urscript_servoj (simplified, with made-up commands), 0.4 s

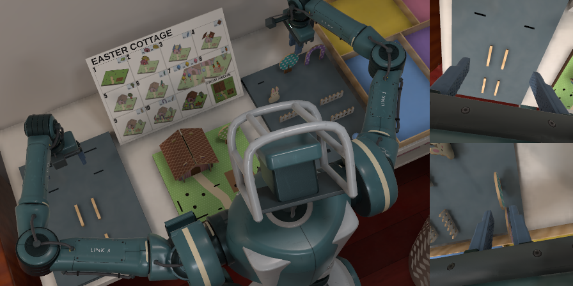R joints 94 42 -98 63 -85 87 -70, 581 -336 145, 0 0 -100, 100 0 0, 24. L joints 126 68 -125 93 -77 89 21, 451 420 216, 0 0 -100, 1 -100 0, 90. Torso joints 379. Base. Camera -360 291 1614, 45 -16 -88, -41 -91 -4
right: servoj([1.6381, 0.7341, -1.7065, 1.0963, -1.4830, 1.5132, -1.2186])
right: rq_move(198)
left: servoj([2.2071, 1.1811, -2.1749, 1.6237, -1.3446, 1.5544, 0.3752])
left: rq_move(47)
set_torso([0.379])
set_base([0.000, 0.000, 0.0000])

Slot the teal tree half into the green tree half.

right: servoj([1.6326, 0.7353, -1.7080, 1.0995, -1.4878, 1.5029, -1.2163])
set_base([0.000, 0.000, -0.0001])
